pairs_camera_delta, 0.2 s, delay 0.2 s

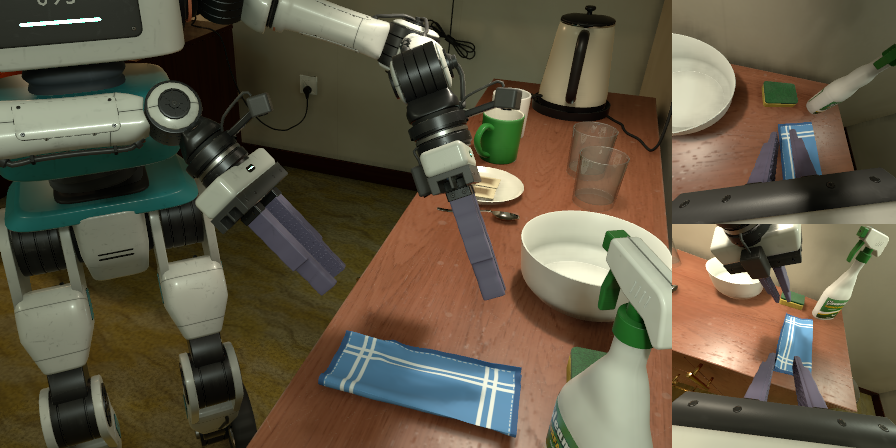R -10 59 715, 69 72 10, -26 38 -89, 32. L 180 71 692, 31 95 -3, -29 7 -95, 21. Camera 1315, 0 -86 -51

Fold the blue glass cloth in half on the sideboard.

R: position x=-86 y=-36 z=-15 rotation rx=+7.2 ry=-3.0 rz=+6.3 grip=+48 | L: position x=-46 y=-77 z=+22 rotation rx=+11.7 ry=+0.8 rz=+1.9 grip=+57
